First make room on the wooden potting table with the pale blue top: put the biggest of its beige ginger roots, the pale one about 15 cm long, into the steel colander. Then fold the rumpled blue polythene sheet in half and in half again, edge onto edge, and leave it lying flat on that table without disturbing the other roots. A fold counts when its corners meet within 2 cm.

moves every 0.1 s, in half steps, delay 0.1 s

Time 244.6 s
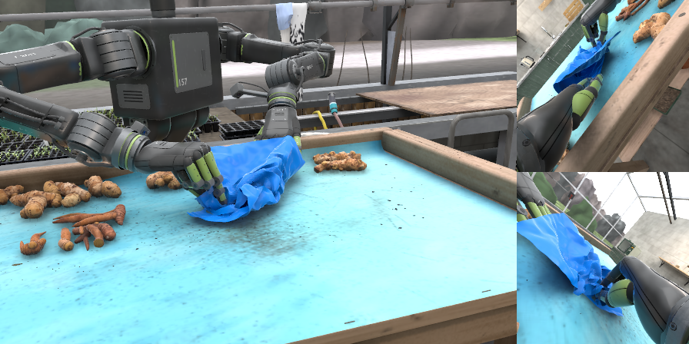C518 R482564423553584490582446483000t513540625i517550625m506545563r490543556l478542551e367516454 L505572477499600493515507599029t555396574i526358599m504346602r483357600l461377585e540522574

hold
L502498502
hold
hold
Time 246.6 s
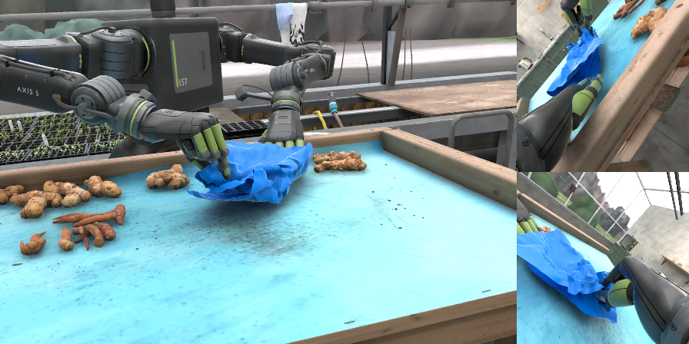C518 R485552422546588490586453481000t513540625i517550625m506545563r490543556l478542551e370506451 L506573478499600493516508598030t555396574i526358599m504345600r483357599l461377585e541523575

R531446488505504516500
R533448488505504518500
R541458484505504518500
R547468481505504518500
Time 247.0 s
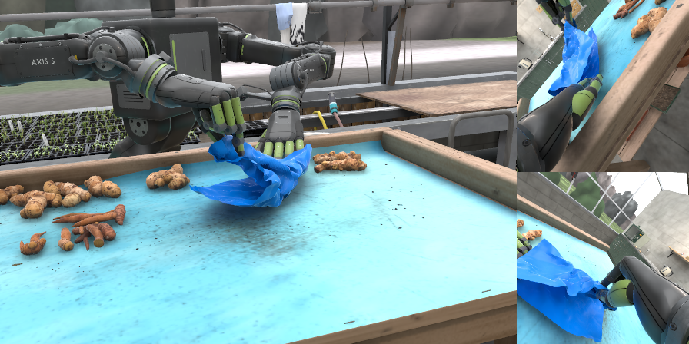C518 R491541419534594492591465477000t513540625i517550625m506545563r490543556l478542551e377508446 L506573478499600493516508598030t555396574i526358599m504345600r483357600l461377585e541523575

R551478479505502518500
R553482477505502518500
R553490477503502518500
R551496477503502516500
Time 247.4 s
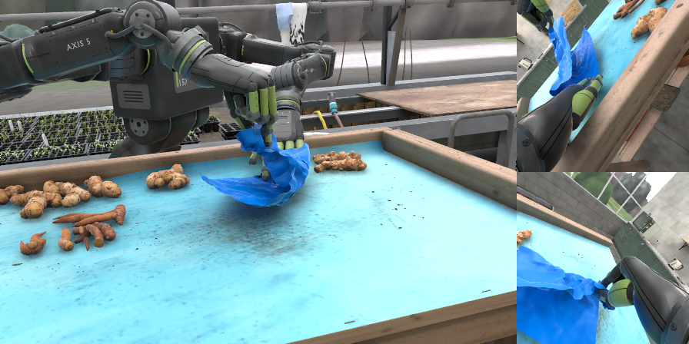C518 R502537414521598496594479475000t513540625i517550625m506545563r490543556l478542551e394511439 L506574478499600493516508598030t555396574i526358599m504345600r483357600l461377585e541523576

R549504479503502512500
R547510479503500510500
R547514479501500510500
R547516479501500510500e570496496
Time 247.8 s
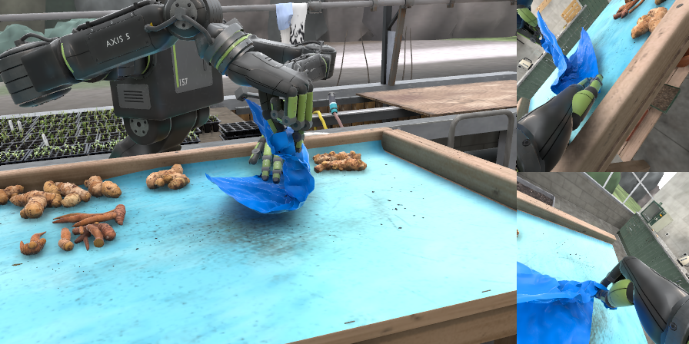C518 R513539409511599498596489474000t513540625i517550625m506545563r490543556l478542551e411512436 L506573478499600493516508598030t555396574i526358599m504345600r483357600l461377585e541523576

R543516483502500508500e562494500
R537518484502502508500
R531522486
R529524488500500502500
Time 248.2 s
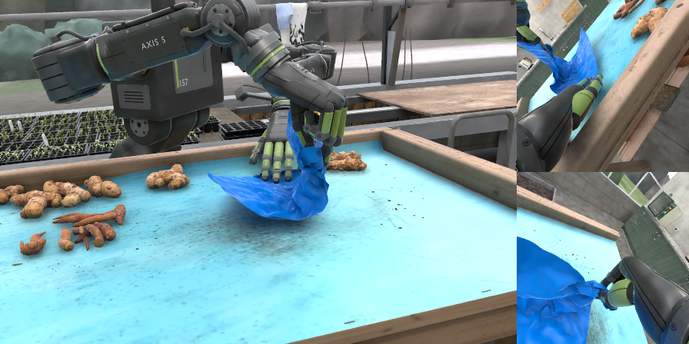C518 R522543405504600500596496474000t513540625i517551625m506545563r490543556l478542551e425511436 L506574478499600492516508598030t555396574i526358599m504345600r483357600l461377585e541523576

R527526490500500502500
R525524489500500504500
R521520491
R516516495
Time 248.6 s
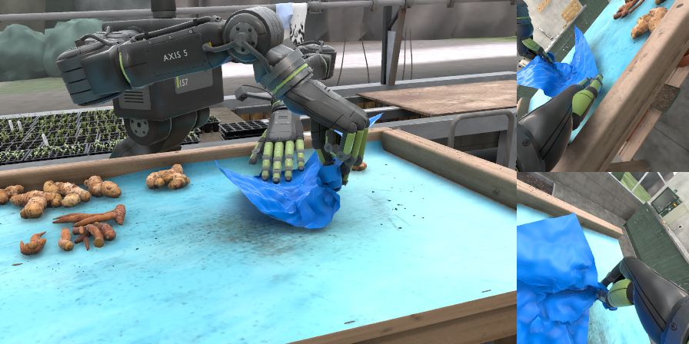C518 R528549402502600500596498474000t512540624i517551625m506545563r490543556l478542551e434512437 L506573478499600493516508598030t555396574i526358599m504345600r483357600l461377585e541523575

R508508498
hold
hold
hold
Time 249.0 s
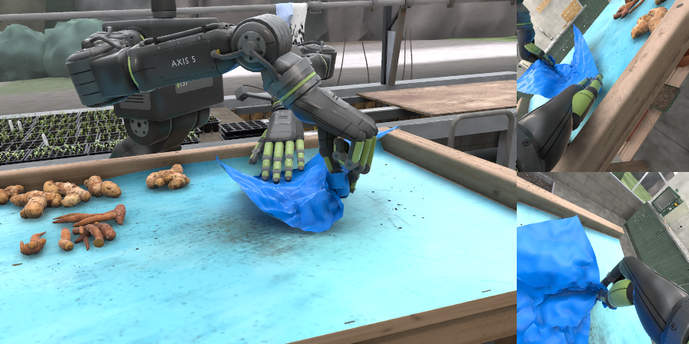C518 R529551401502600500596498474000t512540624i517551625m506545563r490543556l478542551e437513438 L506573478499600493516508598030t555396574i526358599m504345600r483357600l461377585e541523575

hold
R502502498 L498500504
R502510492 L496500506
R505514490500500498500 L492500506
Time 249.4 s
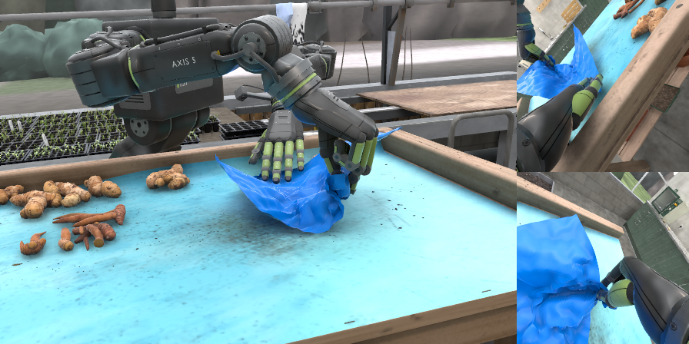C518 R530552400502600500596498474000t512540624i517551625m506545563r490543556l478542551e437513438 L506574478499600493516508598030t555396574i526358599m504345600r483357600l461377585e541523575

R505516488498500496500 L490500507
R505516488 L489500509
R503518488498500496500 L489500509
R505518488 L492500508
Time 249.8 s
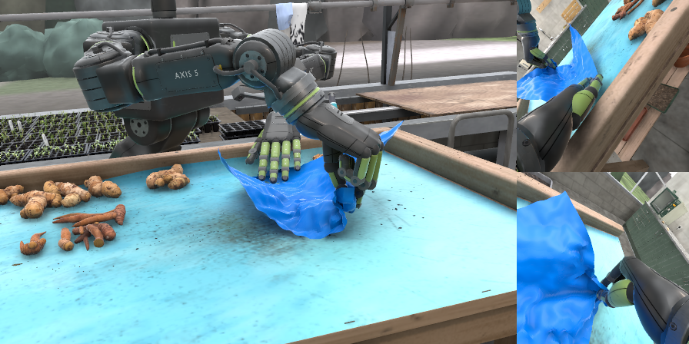C518 R531556397504600500596496474000t512540625i517551625m506545563r490543556l478542551e439515439 L504574479499600493516508598030t555396574i526358599m503345600r482357599l461377585e541524576

R505518488498500498500 L494500506
R505514490498500498500
R502512492
R500504496498500498500
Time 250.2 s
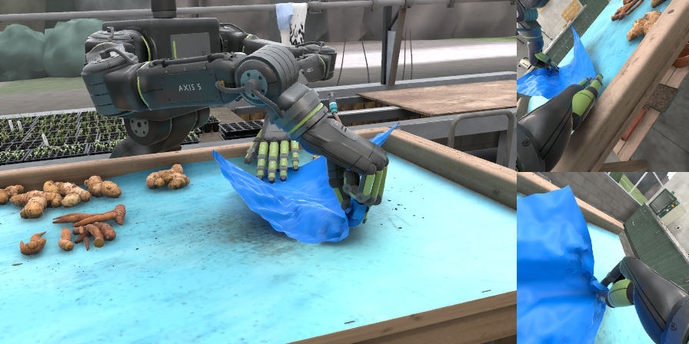C518 R532560394506600499596494474000t512540625i517551625m506545563r490543556l478542551e441517440 L504574479499600493516508598030t555396574i526358598m503345600r482356599l461377585e541524576

hold
R498496502
hold
hold
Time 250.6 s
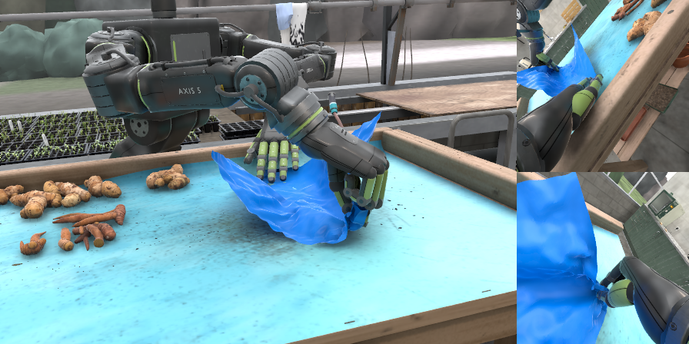C518 R533561394506600499596494474000t512540625i517551625m506545563r490543556l478542551e442518440 L503574479499600493516507598030t555396574i526358598m503345600r482356599l461377585e541524576

hold
R500494502
R500492502t504513495i502488495m500500501r500500501l500500501
R500490504t503494500i500508501m500499506r500499502l501498503
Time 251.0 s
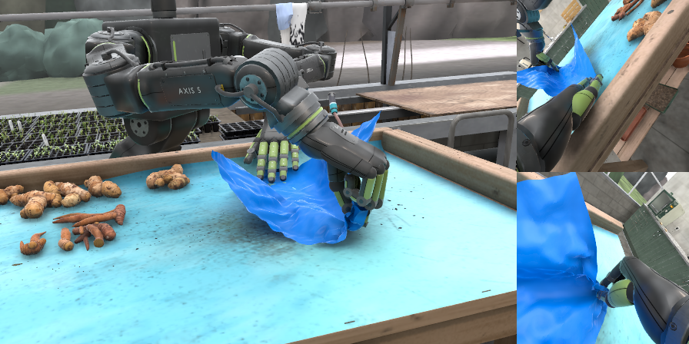C518 R533561394506600499596494474000t512540625i517551625m506545563r490543556l478542551e442518440 L503574479499600493516507598030t555396574i526358598m503345600r482356599l461377585e541524576

R498488504t503476500i499526500m500499509r500498506l501498507
R498476504t502472500i498531500m500501507l501498507
R498464506m500500502 L498500504
R496456506i499509499m500500503r500500502
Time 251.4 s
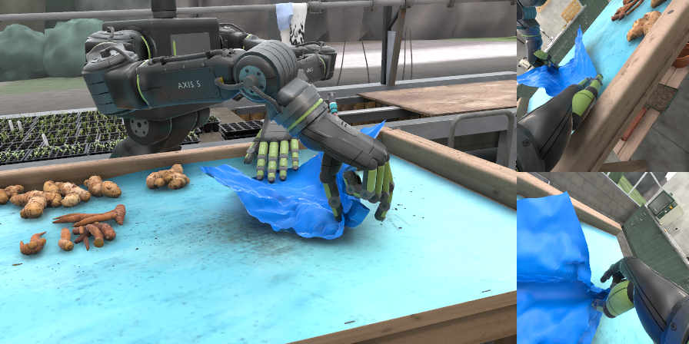C518 R533557394506600498596493474029t515517625i515578626m506544571r490541562l479539558e442517440 L503574479499600493516508598030t555396574i526358599m503345600r483357599l461377585e541524576

R494454506m500499503r500500502l500500501
R494456506r500500502
R492456508r500500502
R481454513500500498500r500500502e476480493
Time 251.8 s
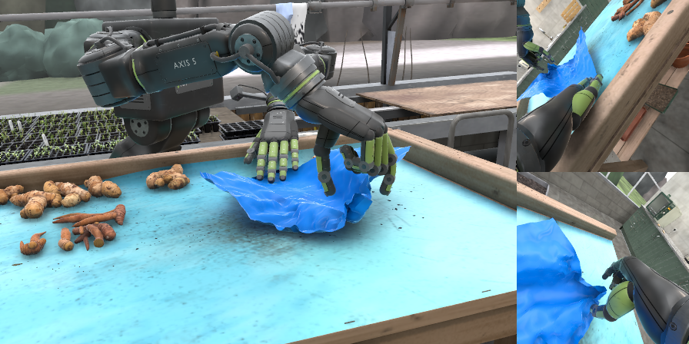C518 R531548394506600498596493474037t515511624i515582625m506543574r490541564l479539559e441513439 L503574479499600493516507598030t555396574i526358599m503345600r483357599l461377585e541524576

R469450520500500496500t500501500
R454444525498500494500
R448440529498500494500
R446440529498500494500
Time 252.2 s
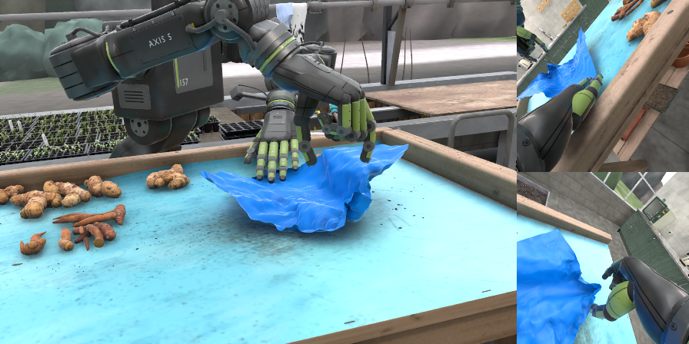C518 R524538398510599498596490474036t515512624i515582625m506543574r490541566l479539559e431510437 L503574479499600493516507598030t555396574i526358599m503345600r483357599l461377585e541524576

R452446527498500496500
R465458522500500496500
R477472515500500498500
R490486507
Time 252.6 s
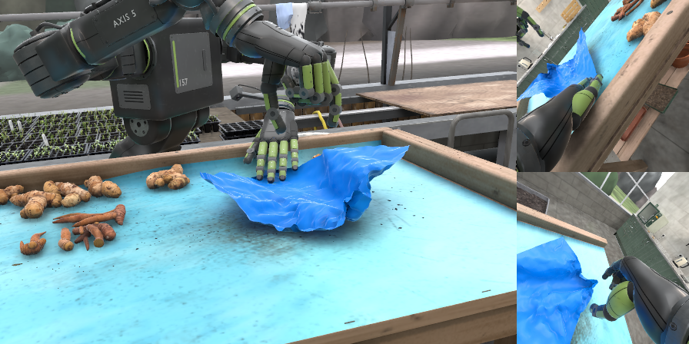C518 R515528402513599497595486474036t515512624i515582625m506543574r490541566l479539559e419508435 L503574479499600493516507598030t555396574i526358599m503345600r483357599l461377585e541524576

hold
R500498504
hold
Rt501500500
Rt516508501i501510500m500500506r500499501
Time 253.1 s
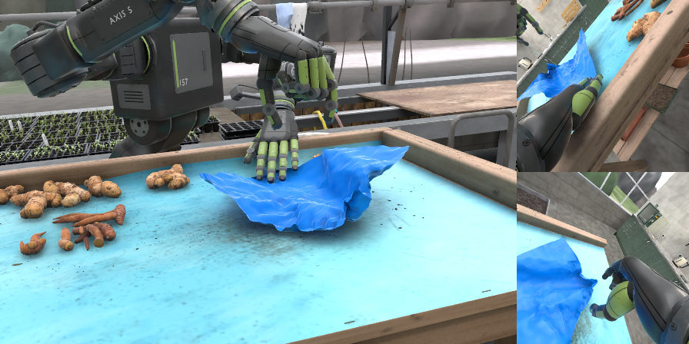C518 R514527402513599497596487474036t515512624i515582625m506543574r490541566l479539559e418508435 L503574479499600493516507598030t555396574i526358599m503345600r483357599l461377585e541524576

Rt543530493i503529495m498511531r500498515l501498505
Rt552552477i507549481m497554550r496523547l497507528
Rt534566461i509546475m498597527r493575547l487543544
Rt501563456i508526482m500594491r492603510l478576523
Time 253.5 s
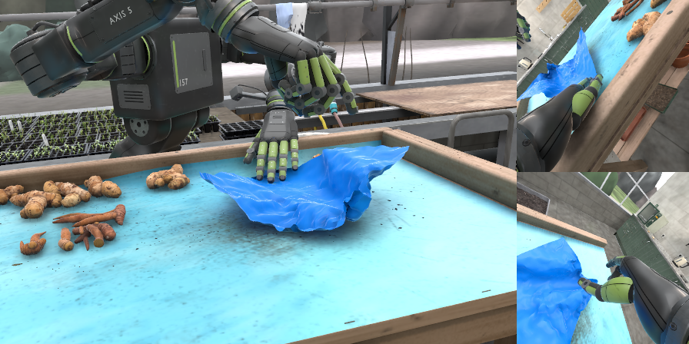C518 R514527402513599497596487474034t567551611i520624614m503577623r488550604l480542581e418508435 L503574479499600493516507598030t555396574i526358599m503345600r483357599l461377585e541524576

Rt483541471i505509492r496576482l485573494
Rt484519487i503505494l496537485
Rt492505499m501505495r500508492l501512489
Rt497502500i500501499r501500500l501504495
